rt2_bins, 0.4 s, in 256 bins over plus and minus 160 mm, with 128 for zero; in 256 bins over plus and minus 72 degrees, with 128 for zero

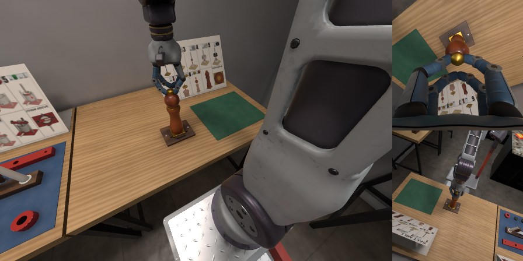R 712 32 230, 0 0 -100, 44 90 0, 18, tips 18 -17 146, 18 17 147, -18 5 142, -18 -5 142. Camera 299 153 483, 57 -31 -76, -48 -88 0

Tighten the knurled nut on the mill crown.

0 128 128 128 128 128 126 249 128 128 128 128 128 128 128 128 128 128 128 128
